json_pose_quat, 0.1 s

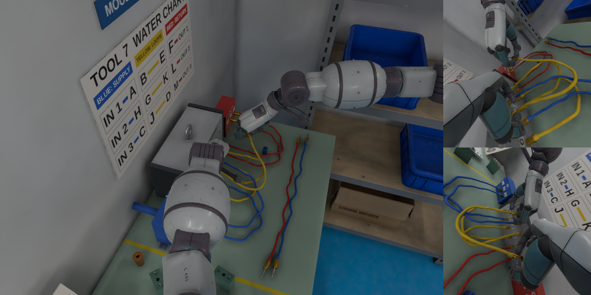R 742 -284 145, 36 -20 -91, 48 88 0, 1, tips 27 41 134, 29 69 135, 9 55 78. L 760 -107 110, 27 1 -96, -33 94 -9, 13, tips 24 -35 133, 26 -83 136, 9 -54 93. Base. Camera 308 430 961, 42 -54 -73, -80 -60 0
{"right": {"position": [0.742, -0.284, 0.145], "rotation": [0.202, 0.243, 0.947, -0.054], "gripper": 0.001, "thumb": [0.027, 0.041, 0.134], "index": [0.029, 0.069, 0.135], "middle": [0.009, 0.055, 0.078]}, "left": {"position": [0.760, -0.107, 0.110], "rotation": [0.137, -0.171, 0.975, -0.020], "gripper": 0.013, "thumb": [0.024, -0.035, 0.133], "index": [0.026, -0.083, 0.136], "middle": [0.009, -0.054, 0.093]}, "base": [0.000, 0.000, 0.000]}

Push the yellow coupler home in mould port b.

{"right": {"position": [0.739, -0.285, 0.146], "rotation": [0.198, 0.233, 0.951, -0.048], "gripper": 0.000, "thumb": [0.027, 0.054, 0.128], "index": [0.030, 0.055, 0.126]}, "left": {"position": [0.740, -0.111, 0.136], "rotation": [0.151, -0.211, 0.965, 0.023], "index": [0.026, -0.082, 0.135], "middle": [0.009, -0.054, 0.092]}}
